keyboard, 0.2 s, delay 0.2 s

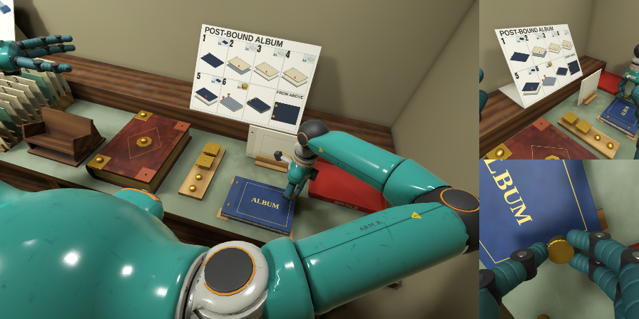R 202 608 450, 1 100 0, 58 0 82, 15, tips 0 -17 145, 12 15 146, -12 16 147. L -395 292 598, 92 7 39, 39 -3 -92, 126, tips 0 75 145, 12 -74 147, -12 -74 147. Base. Camera 676, 5 72 69, 100 -7 0

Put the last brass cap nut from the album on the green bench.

R> d43 f2 s17 e24 x15
